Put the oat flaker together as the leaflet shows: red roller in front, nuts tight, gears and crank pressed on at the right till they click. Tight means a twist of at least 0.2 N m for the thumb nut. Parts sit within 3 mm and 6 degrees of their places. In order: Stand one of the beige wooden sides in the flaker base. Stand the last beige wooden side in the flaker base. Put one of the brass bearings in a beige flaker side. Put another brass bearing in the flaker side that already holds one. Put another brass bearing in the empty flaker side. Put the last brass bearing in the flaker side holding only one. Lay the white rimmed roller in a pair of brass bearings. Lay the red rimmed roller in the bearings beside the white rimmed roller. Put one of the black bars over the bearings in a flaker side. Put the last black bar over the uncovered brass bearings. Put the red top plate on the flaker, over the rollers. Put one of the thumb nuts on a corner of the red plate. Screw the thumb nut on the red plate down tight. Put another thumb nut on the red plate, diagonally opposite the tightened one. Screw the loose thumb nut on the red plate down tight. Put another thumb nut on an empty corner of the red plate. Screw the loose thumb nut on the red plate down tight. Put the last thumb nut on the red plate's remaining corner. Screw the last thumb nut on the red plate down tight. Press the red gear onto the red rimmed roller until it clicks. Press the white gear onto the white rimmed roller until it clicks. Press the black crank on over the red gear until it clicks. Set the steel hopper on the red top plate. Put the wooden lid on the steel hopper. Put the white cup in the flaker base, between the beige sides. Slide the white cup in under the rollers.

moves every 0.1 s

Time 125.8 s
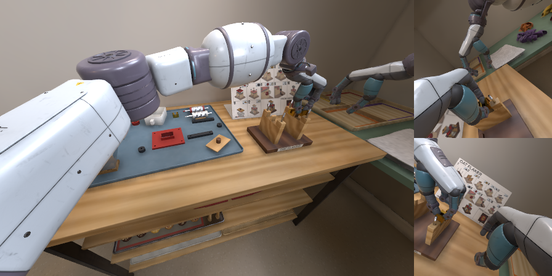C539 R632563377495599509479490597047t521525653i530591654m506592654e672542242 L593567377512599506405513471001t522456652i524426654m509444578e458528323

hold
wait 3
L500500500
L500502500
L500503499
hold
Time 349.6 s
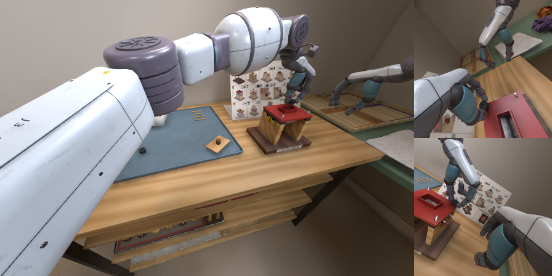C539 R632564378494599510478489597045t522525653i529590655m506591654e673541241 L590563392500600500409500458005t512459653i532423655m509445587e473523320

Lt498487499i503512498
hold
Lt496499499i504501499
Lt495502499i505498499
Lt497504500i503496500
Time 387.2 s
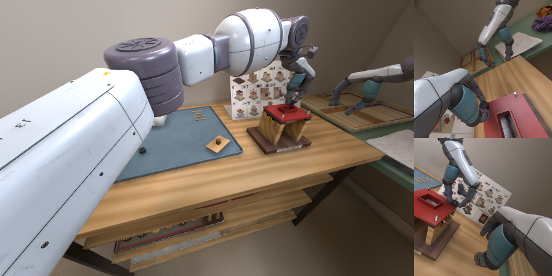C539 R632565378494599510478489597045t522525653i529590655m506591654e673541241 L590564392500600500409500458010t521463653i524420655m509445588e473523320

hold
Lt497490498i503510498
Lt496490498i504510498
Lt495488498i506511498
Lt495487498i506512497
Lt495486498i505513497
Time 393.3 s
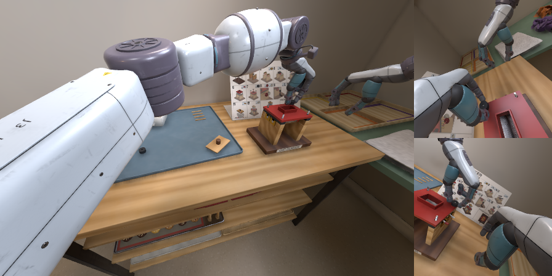C539 R632565378494599510478489597045t522525653i529590655m506591654e673541241 L590564392500600500409500458010t519462653i524420655m509445588e473523320

Lt496489498i506511498
Lt495488498i506512497
Lt496487498i505512497
Lt497487499i503512498
Lt499487499i502512498
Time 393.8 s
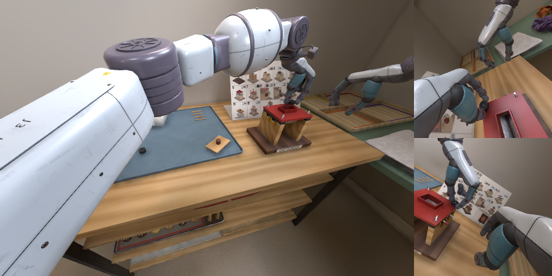C539 R632564378494599510478489597045t522525653i529590655m506591654e673541241 L590564392500600500409500458002t509457653i535426655m509445588e473523320

Lt496496500i503503500
Lt496499500i504500500
Lt495501500i504498500
Lt498503500i502497500
Lt504507500i496493500
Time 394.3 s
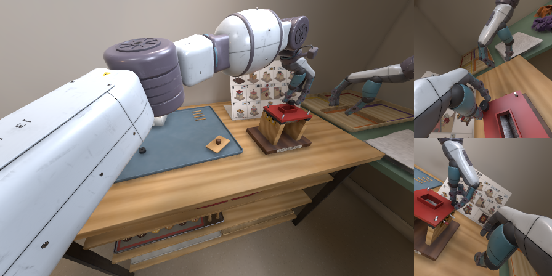C539 R632565378494599510478489597045t522525653i529590655m506591654e673541241 L590564392500600500409500458001t502457654i541426655m509445588e473523320

Lt513509500i489491500
Lt517509500i485492500
Lt513505499i488497499
Lt507498499i493503499
Lt503492498i498509498
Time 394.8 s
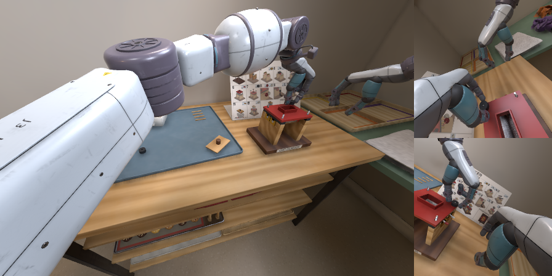C539 R632565378494599510478489597045t522525653i529590655m506591654e673541241 L590564392500600500409500458013t520465653i524418655m509445588e473523320

Lt502489498i500511498
Lt499491498i501510498
Lt498491499i503509499
Lt497491498i504509498
Lt496490498i506510498
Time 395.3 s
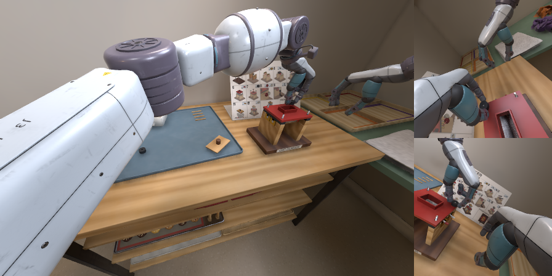C539 R632564378494599510478489597045t522525653i529590655m506591654e673541241 L590564392500600500409500458008t518461653i526421655m509445588e473523320

Lt495489498i505511497
Lt495488499i505511498
Lt496487499i504512498
Lt497487499i503512498
Lt500487498i502512497
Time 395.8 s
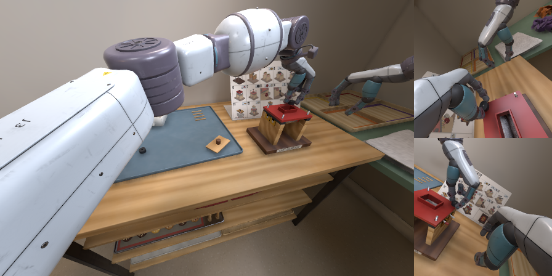C539 R632564378494599510478489597045t522525653i529590655m506591654e673541241 L590564392500600500409500458000t507456654i536427656m509445588e473523321

Lt496497499i503502499
Lt495501500i504499500
L500501500t496502500i503497500
Lt502506500i499494500
Lt510508500i492491500
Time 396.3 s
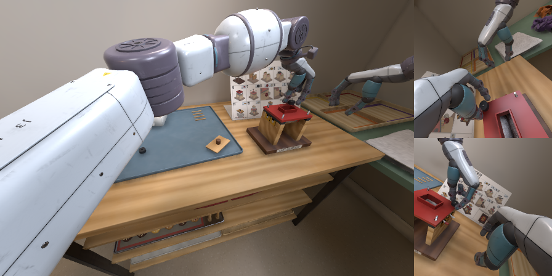C539 R632565378494599510478489597045t522525653i529590655m506591654e673541241 L590564392500600500409500458003t504458653i539424655m509445588e473524320

Lt516510500i486491500
Lt515507500i486494500
Lt509501499i491501499
Lt504494499i496507499
Lt502489498i500511498
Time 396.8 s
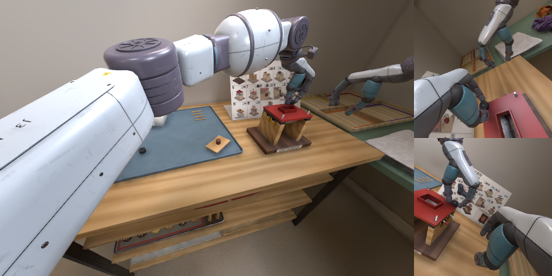C539 R632565378494599510478489597045t522525653i529590655m506591654e673541241 L590564392500600500409500458010t521463653i523420655m509445588e473524320

Lt499490498i501511498
Li502510498
Lt497491498i503510498
Lt497490498i505510498
Lt495489499i506511498
Lt495488499i506512498
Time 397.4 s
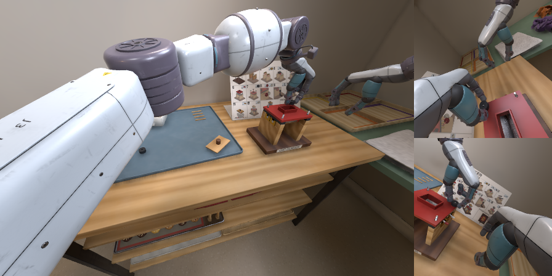C539 R632564378494599510478489597045t522525653i529590655m506591654e673541241 L590564392500600500409500458008t517461653i528421655m509445588e473523320

Lt495487498i505512497
Lt497486498i504513497
Lt499486498i502513497
Lt496496500i503504500
Lt496499500i503500500
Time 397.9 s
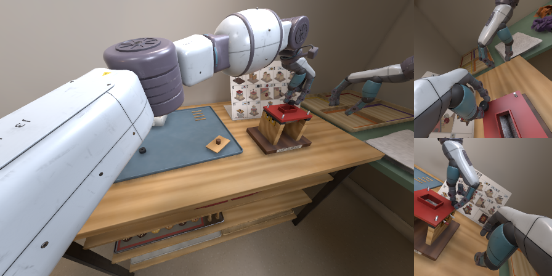C539 R632564378494599510478489597045t522525653i529590655m506591654e673541241 L590564392500600500409500458000t506455653i538428655m509445588e473523321

Lt496501500i504498500
Lt499504500i501496500
Lt506508500i494492500
Lt513510500i487491500
Lt516508500i484492500
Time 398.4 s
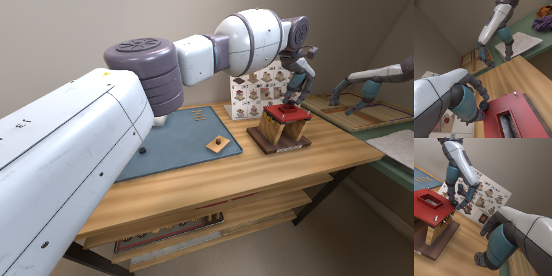C539 R632565378494599510478489597045t522525653i529590655m506591654e673541241 L590564392500600500409500458009t509462654i535420655m509445588e473524320

Lt512503499i489498499
Lt507496499i495505499
Lt503491498i499510498
Lt501489499i500511499
Lt499491498i502510498
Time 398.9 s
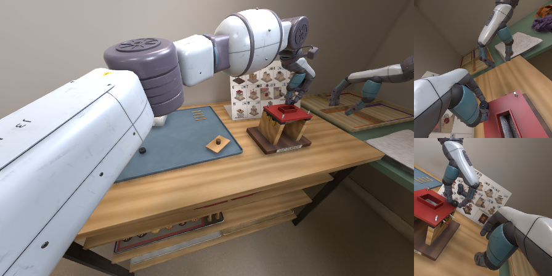C539 R632565378494599510478489597045t522525653i529590655m506591654e673541241 L590564392500600500409500458009t521462653i523420655m509445588e473524320

Lt498491498i503510498
Lt496490498i504510498
Lt495490498i505510497
Lt495488498i506511497
Lt496488499i506512498
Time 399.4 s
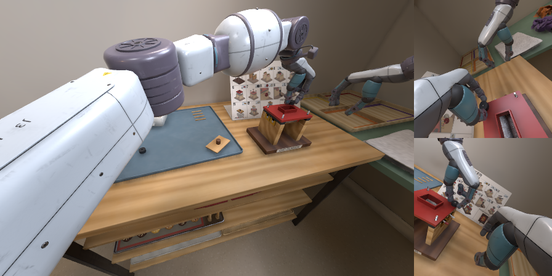C539 R632565378494599510478489597045t522525653i529590655m506591654e673541241 L590564392500600500409500458006t514460653i530423655m509445588e473524320

Lt497487499i504512498
Lt498487499i502512498
Li500511497
Lt496498500i504501500
Lt495501500i505498500
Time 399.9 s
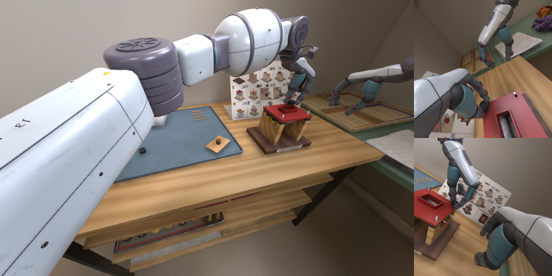C539 R632564378494599510478489597045t522525653i529590655m506591654e673541241 L590564392500600500409500458000t506455654i538428655m509445588e473523321

Lt497503500i504497500
L500501500t503507500i498493500
Lt511509500i490491500
Lt516509500i485492500
Lt514505499i486496499
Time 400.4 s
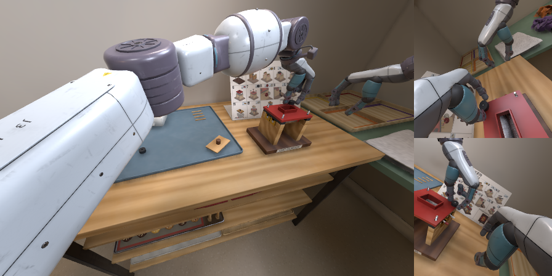C539 R632564378494599510478489597045t522525653i529590655m506591654e673541241 L590564392500600500409500458012t513464654i532418655m509445588e473524321

Lt508499499i492502499
Lt504493499i497508499
Lt502489499i500511499
Lt499491498i501510498
Li502509498
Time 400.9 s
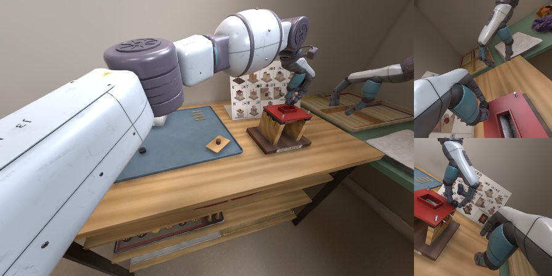C539 R632565378494599510478489597045t522525653i529590655m506591654e673541241 L590564392500600500409500458008t521462654i523421655m509445588e473524320

Lt497491498i504510498
Lt496490498i505510498
Lt495489498i506511497
Lt495488498i506512497
Lt496487498i505512497
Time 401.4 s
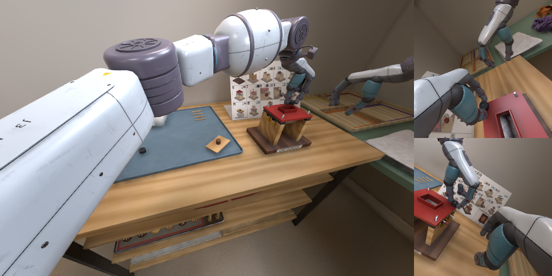C539 R632564378494599510478489597045t522525653i529590655m506591654e673541241 L590564392500600500409500458006t515460653i530422655m509445588e473524320

Lt497487499i503513498
Lt499487499i501512498
Lt496497500i503503500
Lt495500499i504500499
Lt495502499i504498499
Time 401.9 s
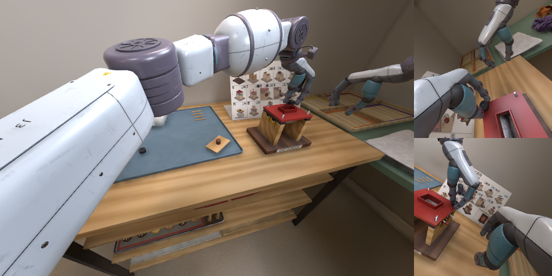C539 R632564378494599510478489597045t522525653i529590655m506591654e673541241 L590564392500600500409500458000t505455653i539428655m509445588e473524321

Lt500505500i500495500
Lt507508500i493492500
Lt514509500i486491500
Lt516508500i485493500
Lt511502500i490499500
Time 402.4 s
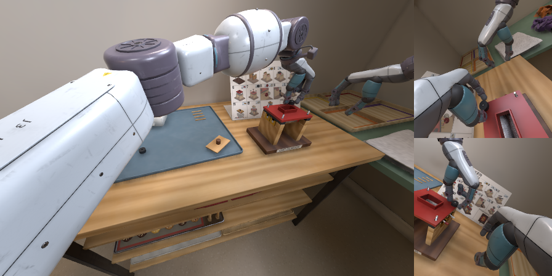C539 R632564378494599510478489597045t522525653i529590655m506591654e673541241 L590564392500600500409500458013t516465653i528417655m509445588e473524320

Lt506495499i496506499
Lt503489498i500511498
Lt499489498i501511498
hold
Lt498491498i503509498
Lt497491498i505510498
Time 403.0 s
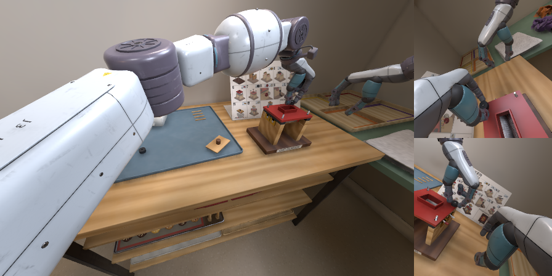C539 R632564378494599510478489597045t522525653i529590655m506591654e673541241 L590564392500600500409500458008t520461653i524421655m509445588e473524321

Lt495490499i506511498
Lt494489499i506512498
Lt495487498i505512497
Lt496487498i504513497
Lt498487498i502512497
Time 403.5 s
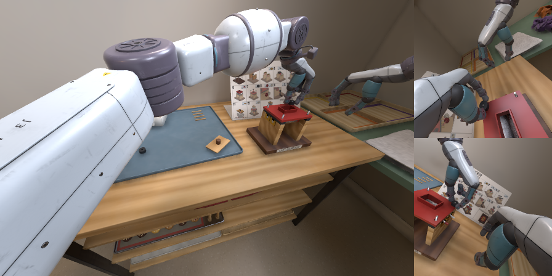C539 R632564378494599510478489597045t522525653i529590655m506591654e673541241 L590564392500600500409500458002t511458653i535425655m509445588e473524320

Lt495496500i503504500
Lt494499500i503501500
Lt494501500i504499500
Lt498503500i502497500
Lt505507500i496493500
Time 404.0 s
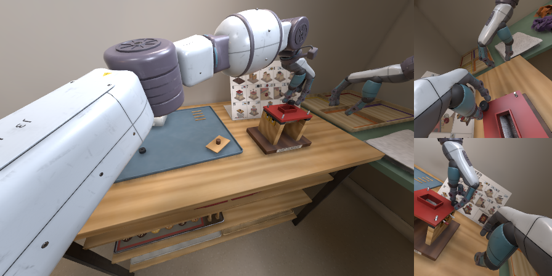C539 R632565378494599510478489597045t522525653i529590655m506591654e673541241 L590564392500600500409500458001t502457654i541426655m509445588e473524320

Lt512509500i488491500
Lt516509500i485492500
Lt513504499i488497499
Lt508498499i494503499
Lt503491499i498509499
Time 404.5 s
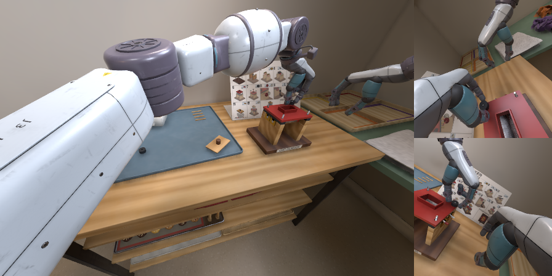C539 R632565378494599510478489597045t522525653i529590655m506591654e673541241 L590564392500600500409500458013t521465653i524418655m509445588e473524320

Lt501489499i500511499
Lt499491498i501510498
Lt498492498i503509498
Lt497491498i504510498
Lt495490498i505510498
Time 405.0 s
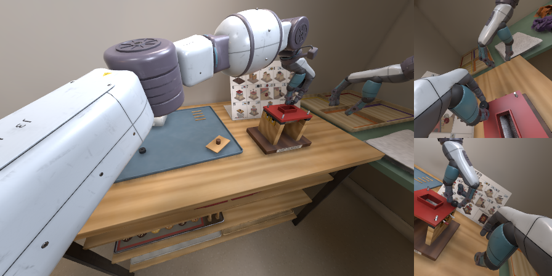C539 R632565378494599510478489597045t522525653i529590655m506591654e673541241 L590564392500600500409500458008t520461653i525421655m509445588e473524320

Lt494489498i506511497
Lt494488498i506512497
Lt495487498i505513497
Lt496487498i503513497
Lt498487498i501512497
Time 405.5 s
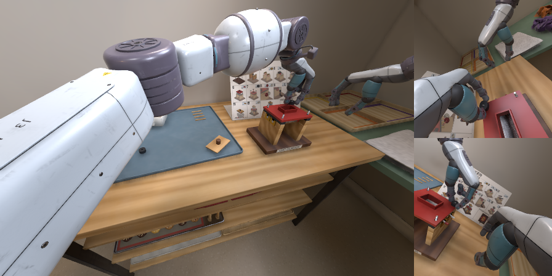C539 R632565378494599510478489597045t522525653i529590655m506591654e673541241 L590564392500600500409500458002t511458654i536425655m509445588e473524320

Lt494497500i503503500
Lt492499500i504500500
Lt494501499i503499500
Lt501504499i499495499
L500499500t509508500i491492500
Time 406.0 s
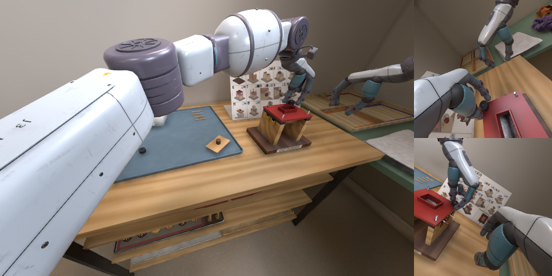C539 R632565378494599510478489597045t522525653i529590655m506591654e673541241 L590564392500600500409500458001t503457653i540425655m509445588e473524320

Lt515510500i485491500
Lt515508500i486494500
Lt510501499i492500499
Lt505493499i497507499
Lt502489498i500511498
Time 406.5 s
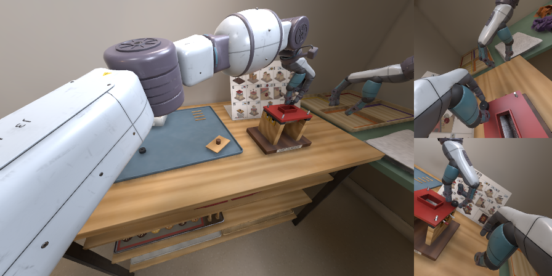C539 R632565378494599510478489597045t522525653i529590655m506591654e673541241 L590564392500600500409500458012t521464653i524419655m509445588e473524320

Lt499490498i501511498
Li502510498
Lt497491498i503510498
Lt496490498i505510498
Lt495489499i506511498
Lt493487499i506512498
